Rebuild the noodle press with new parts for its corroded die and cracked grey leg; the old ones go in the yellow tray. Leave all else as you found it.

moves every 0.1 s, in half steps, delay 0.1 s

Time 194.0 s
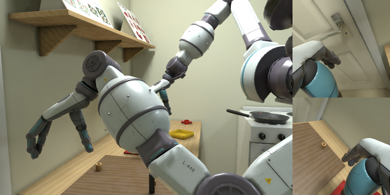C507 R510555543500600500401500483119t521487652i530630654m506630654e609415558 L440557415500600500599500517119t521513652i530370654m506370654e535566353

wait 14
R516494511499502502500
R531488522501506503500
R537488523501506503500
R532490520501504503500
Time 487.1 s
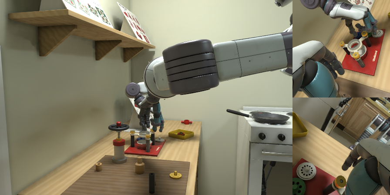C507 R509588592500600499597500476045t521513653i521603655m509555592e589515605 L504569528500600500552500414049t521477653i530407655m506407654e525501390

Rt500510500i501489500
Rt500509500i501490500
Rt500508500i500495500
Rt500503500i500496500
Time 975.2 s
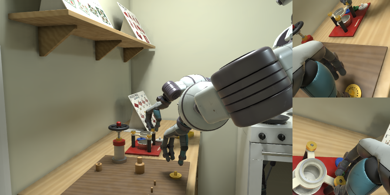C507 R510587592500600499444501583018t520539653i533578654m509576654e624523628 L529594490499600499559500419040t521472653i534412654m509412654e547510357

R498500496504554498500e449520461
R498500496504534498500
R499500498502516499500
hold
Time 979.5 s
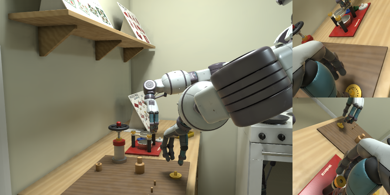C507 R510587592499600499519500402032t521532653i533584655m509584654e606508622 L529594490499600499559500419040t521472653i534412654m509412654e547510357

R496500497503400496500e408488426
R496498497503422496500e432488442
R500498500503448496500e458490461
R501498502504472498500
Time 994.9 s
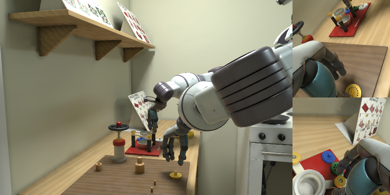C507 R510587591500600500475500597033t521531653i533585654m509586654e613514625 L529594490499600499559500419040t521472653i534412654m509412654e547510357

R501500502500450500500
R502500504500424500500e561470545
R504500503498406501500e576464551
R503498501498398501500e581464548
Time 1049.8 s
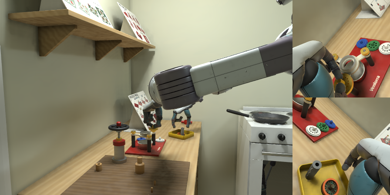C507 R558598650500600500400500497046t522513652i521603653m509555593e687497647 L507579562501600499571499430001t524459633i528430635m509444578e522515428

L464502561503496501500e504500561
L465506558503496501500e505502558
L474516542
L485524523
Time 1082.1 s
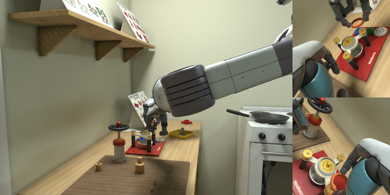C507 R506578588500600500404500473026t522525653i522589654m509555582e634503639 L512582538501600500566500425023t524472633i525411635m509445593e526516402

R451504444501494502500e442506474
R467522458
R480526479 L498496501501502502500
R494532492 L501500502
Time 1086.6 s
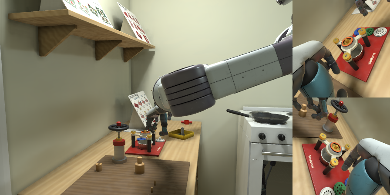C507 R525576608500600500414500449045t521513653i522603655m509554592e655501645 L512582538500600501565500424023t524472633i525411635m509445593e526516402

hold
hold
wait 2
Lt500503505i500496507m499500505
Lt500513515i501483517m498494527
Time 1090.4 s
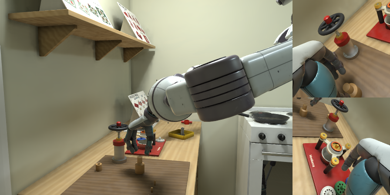C507 R525576608500600500414500449045t521513653i522603655m509554592e655500645 L493588500500600500583500444045t522474654i534409655m509410654e536512373

Lt500500499i500501500m501500500
Lt500496499i500502500m500502500
Lt500501500i500500501m500500501
L500500500t500499500i500501500m500501500
Lt500501501
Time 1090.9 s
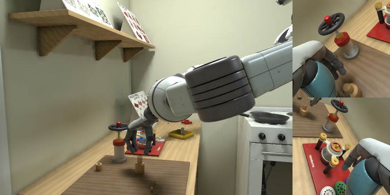C507 R525576608500600500414500449045t521513653i522603655m509554592e655500645 L493588500500600500583500444041t522472653i534410655m509411655e537512373

L500504500
L500510500
L500512500
L498512501
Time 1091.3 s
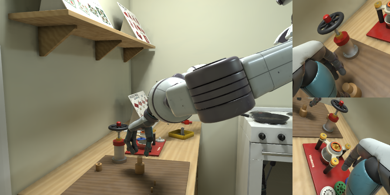C507 R525576608500600500414500449045t521513653i522603655m509554592e655500645 L493590500500600500583500444041t522473653i534411654m509411654e537513373

L499510503
L501512502
L501512502t500499500i500501500m500501500
L500512500
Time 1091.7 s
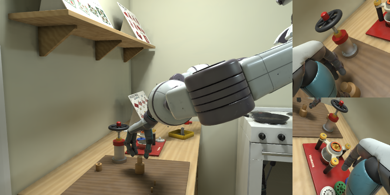C507 R525576608500600500414500449045t521513653i522603655m509554592e655500645 L492592500500600500583500444041t522472653i534411654m509412654e537514373

L500512500
L500512500
L500512500
L498512501
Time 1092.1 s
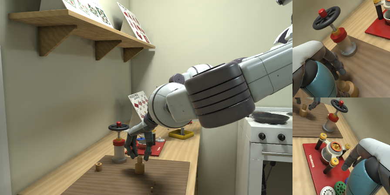C507 R525576608500600500414500449045t521513653i522603655m509554592e655500645 L492594500500600500583500444039t522472653i534412654m509412654e537516374

L498512501
L500510500
L500508500
L500508500
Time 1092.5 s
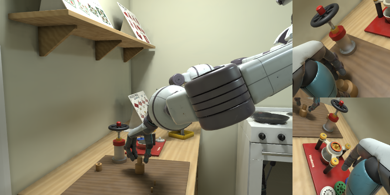C507 R525576608500600500414500449045t521513653i522603655m509554592e655500645 L492597500500600500583500444039t522472653i534412654m509412654e537517374

hold
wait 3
Lt500498500i500501500m500501500
Lt500495500i500505500m500505500
Lt500495500
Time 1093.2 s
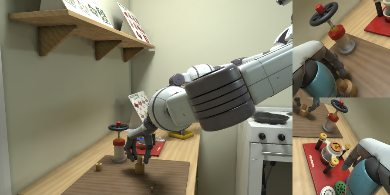C507 R525576608500600500414500449045t521513653i522603655m509554592e655500645 L492597500500600500583500444039t522471653i534412654m509413654e537517374

Lt500495500i500505500m500505500
Lt499495500i500505500m500505500
Lt499496500i500505500m500505500
Lt500495500i500505500m500505500
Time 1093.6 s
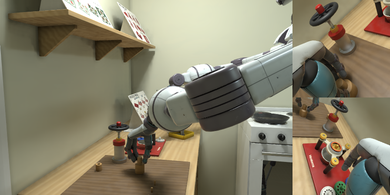C507 R525576608500600500414500449045t521513653i522603655m509554592e655500645 L492597500500600500583500444026t522465653i534419655m509419654e537517374

Lt500495500i500505500m500505500
Lt500495500i500505500m500505500
Lt500499500i500505500m500505500
Li500505500m500499500
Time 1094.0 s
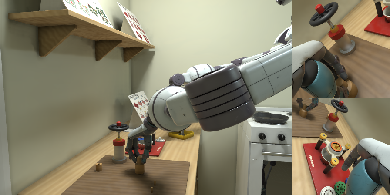C507 R525576608500600500414500449045t521513653i522603655m509554592e655500645 L492597500500600500583500444015t522460654i534426655m509425655e537517374

Lt500495498i500501499m500501499
Lt501489497i499502499m500503498
Lt501488497m499505498
Li499504498
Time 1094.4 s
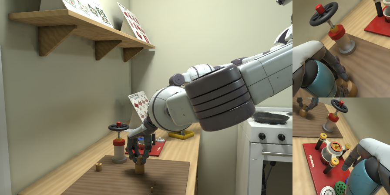C507 R525576608500600500414500449045t521513653i522603655m509554592e655500645 L492597500500600500583500444013t522459653i534426655m509425654e537517374

Li499505498
Lm500506498
hold
hold
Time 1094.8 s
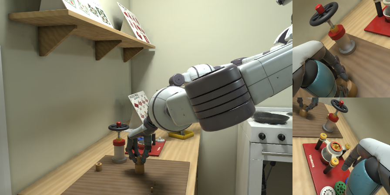C507 R525576608500600500414500449045t521513653i522603655m509554592e655500645 L492597500500600500583500444012t522458653i534427654m509425654e537517374

L500482500
L500464500e495478496
L498444501e493468495
L502436504t500491498e494470496
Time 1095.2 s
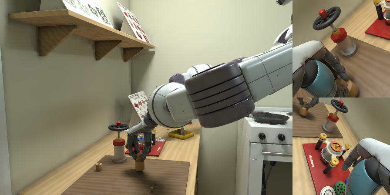C507 R525576608500600500414500449045t521513653i522603655m509554592e655500645 L492591500500600500583500444012t522458653i534427654m509425655e536513373

L508438516e491476505
L510444529499502498500
L515454542499504498500
L517462552500504500500
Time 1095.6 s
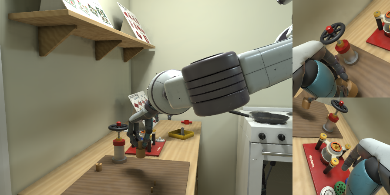C507 R525576608500600500414500449045t521513653i522603655m509554592e655500645 L494579506500600500582500443012t522458653i534427654m509425655e534509376

L521464559500504500500
L521464563500504500500e475492551
L523462562500504500500e474488554
L523464562500504500500e476490555
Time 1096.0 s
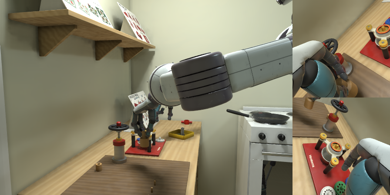C507 R525576608500600500414500449045t521513653i522603655m509554592e655500645 L499571518500600500580500441012t522458653i534427654m509425655e529508387

L518468562500504500500e477494557
L515472564500504500500e478494558
L509482565500504500500
L501486569500504500500
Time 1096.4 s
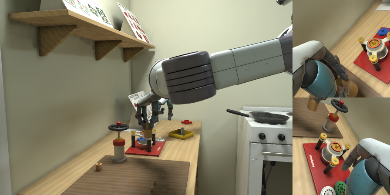C507 R525576608500600500414500449045t521513653i522603655m509554592e655500645 L502565532500600500579500438012t522458653i534427654m509425655e524507399

L495496570500504500500
L492500572500504500500
L492500572501504502500t499490497e488500569
L494498572501504502500t499489497e490496568
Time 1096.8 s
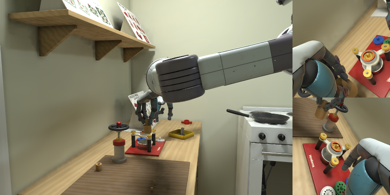C507 R525576608500600500414500449045t521513653i522603655m509554592e655500645 L501565545501600500577499436012t522458653i534427654m509425655e522508410

L496496572t500488496i499505498m500507497e494498568
L496496572500502500500t500487496i499506498e497502569
L494498572501504502500e499500568
L494500572e499500568
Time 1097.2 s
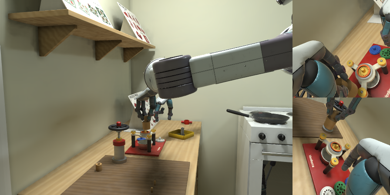C507 R525576608500600500414500449045t521513653i522603655m509554592e655500645 L500564563501600499575499434011t521458653i534427654m509425655e520508429

L492496572503504501500e501500567
L493500569e504502565
L496506554501502502500
L498514535501502502500
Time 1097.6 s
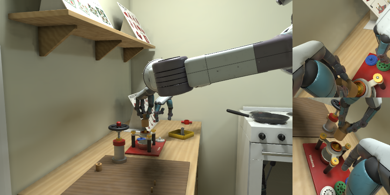C507 R525576608500600500414500449045t521513653i522603655m509554592e655500645 L498564577501600500574499433011t521458653i534427654m509425655e521508443

L499522516
L499520503t500492498i499503500m500506498
hold
L501504497i499504499
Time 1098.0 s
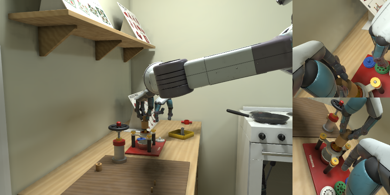C507 R525576608500600500414500449045t521513653i522603655m509554592e655500645 L498568579500600500574500432012t521458653i534427655m509425655e522510445

L500500500
hold
hold
hold
hold
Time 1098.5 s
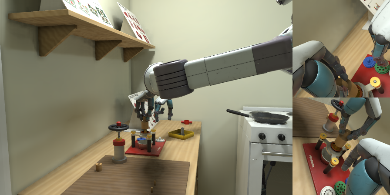C507 R525576608500600500414500449045t521513653i522603655m509554592e655500645 L498568579500600500574500432012t521459653i533427655m509425655e522510445

L500502500
L500504500
L502506499
L500504500
L500504500
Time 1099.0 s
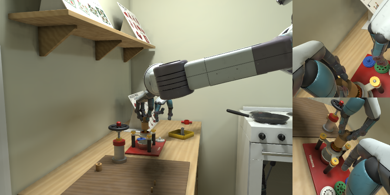C507 R525576608500600500414500449045t521513653i522603655m509554592e655500645 L498569579500600500574500432012t521459653i533427655m509425655e522511445

hold
L501504502
hold
L500502500
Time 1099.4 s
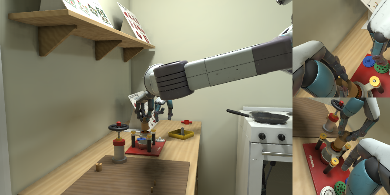C507 R525576608500600500414500449045t521513653i522603655m509554592e655500645 L498570579500600500574500432012t521459653i533427655m509425655e522511445

L500502500
hold
L500502500
L499502498
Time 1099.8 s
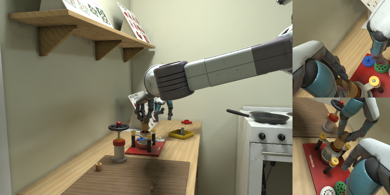C507 R525576608500600500414500449045t521513653i522603655m509554592e655500645 L498571579500600500574500432012t521459653i533427655m509425655e522511445

L500504500
L500504500
L500500500t500490497
Lm499506497
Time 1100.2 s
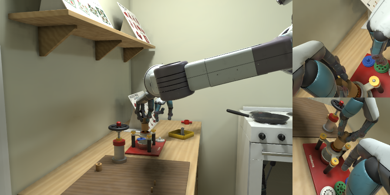C507 R525576608500600500414500449045t521513653i522603655m509554592e655500645 L498571579500600500574500432012t521459653i533427654m509425655e522512445

hold
hold
hold
hold
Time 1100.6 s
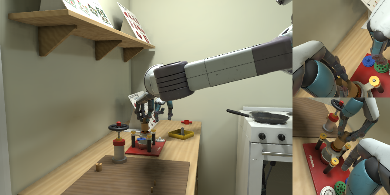C507 R525576608500600500414500449045t521513653i522603655m509554592e655500645 L498571579500600500574500432012t521458653i533427654m508426654e522512445

hold
L503500501
hold
Lt500493498i500502499m500504498
Lt500498500i500501500m500501500
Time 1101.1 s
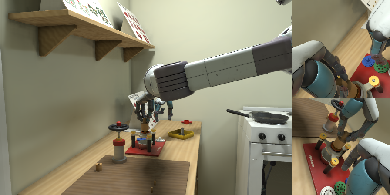C507 R525576608500600500414500449045t521513653i522603655m509554592e655500645 L498571579500600500574500432012t521459653i533427654m508426654e522512445

Lt500501500i500499500m500499500
hold
Lt500501500i500499500m500499500
Li500499500m500499500
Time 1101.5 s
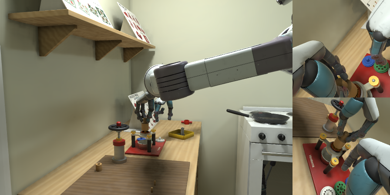C507 R525576608500600500414500449045t521513653i522603655m509554592e655500645 L498571579500600500574500432015t521460654i534426655m508424654e522512445

Lt500503500i500497500m500497500
Lt500507500i500492500m500493500
Lt500509500i500490500m500490500
Li500492500
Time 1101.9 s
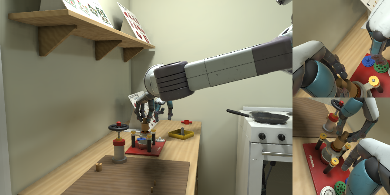C507 R525576608500600500414500449045t521513653i522603655m509554592e655500645 L498571579500600500574500432029t521467654i534418655m508417654e522512445

Lm501497500
Li500498500
hold
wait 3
R497500504500498500500 L500482500t500503500i500498500m500497500
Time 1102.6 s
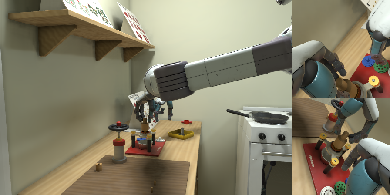C507 R525576608500600500414500449045t521513653i522603655m509554592e655500645 L498571579500600500574500432036t521470654i534414655m509414654e522512445

R493498508500494500500t500502500i500498500 L501462497t500501500i500499500m500499500
R490496512500492500500t500503500i500497500 L505448488502498499500t500504500i500496500m500496500
R488498513500490500500t500501500i500499500 L510450475506494499500t500501500i500499500m500499500
R489498514500490500500t500501500i500499500 L517466451513490498500t500504500i500497500m500497500e495496437
